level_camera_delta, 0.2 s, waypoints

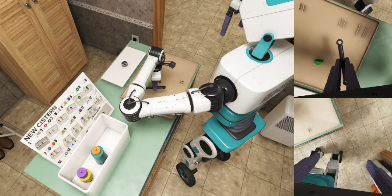R 456 670 893, 0 100 0, 84 0 54, 128. L 41 900 676, 1 100 1, 4 0 -100, 11. Base. Camera 1849, 0 83 55, 100 0 0

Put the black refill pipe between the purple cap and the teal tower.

R500500501500500500500 L470480460499487500489 B500500500
